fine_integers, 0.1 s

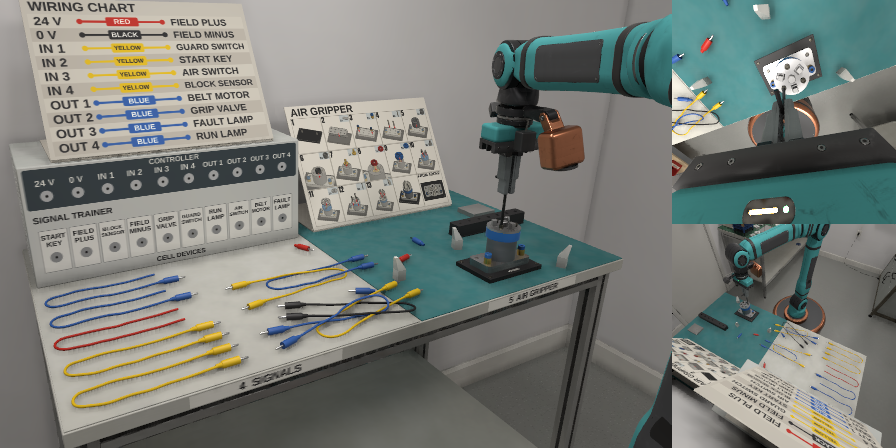R 572 -8 176, 0 -1 -100, 21 -98 1, 4. Base. Camera -397 497 485, 92 -17 -35, -17 -98 2
57224,-769,17609,31170,3321,-22,433,0,0,0

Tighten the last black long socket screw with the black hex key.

57227,-760,17898,31037,4407,-34,48,-2,-7,0
